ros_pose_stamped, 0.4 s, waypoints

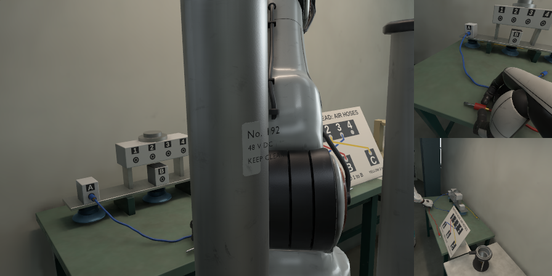R 533 -119 -3, -4 48 -87, 100 8 0, 0, tips 25 49 153, 26 79 156, 9 61 96, -14 57 85, -30 57 76. Base. Camera -255 278 490, 86 -47 -21, -49 -87 -4
pose: {position: {x: 0.5328, y: -0.1191, z: -0.0028}, orientation: {x: -0.659, y: -0.710, z: -0.170, w: 0.184}}
gripper: {position: 0.0000}
thumb: {thumb_x: 0.0251, thumb_y: 0.0492, thumb_z: 0.1533}
index: {index_x: 0.0260, index_y: 0.0792, index_z: 0.1555}
middle: {middle_x: 0.0093, middle_y: 0.0613, middle_z: 0.0955}
ring: {ring_x: -0.0138, ring_y: 0.0572, ring_z: 0.0853}
little: {little_x: -0.0301, little_y: 0.0573, little_z: 0.0765}
base: {forward: 0.0000, left: 0.0000, turn_left: 0.000}

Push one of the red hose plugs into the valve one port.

pose: {position: {x: 0.5352, y: -0.1192, z: 0.0298}, orientation: {x: -0.665, y: -0.703, z: -0.172, w: 0.186}}
thumb: {thumb_x: 0.0267, thumb_y: 0.0658, thumb_z: 0.1466}
index: {index_x: 0.0290, index_y: 0.0631, index_z: 0.1478}
middle: {middle_x: 0.0094, middle_y: 0.0622, middle_z: 0.0888}
ring: {ring_x: -0.0142, ring_y: 0.0587, ring_z: 0.0787}
little: {little_x: -0.0303, little_y: 0.0589, little_z: 0.0715}
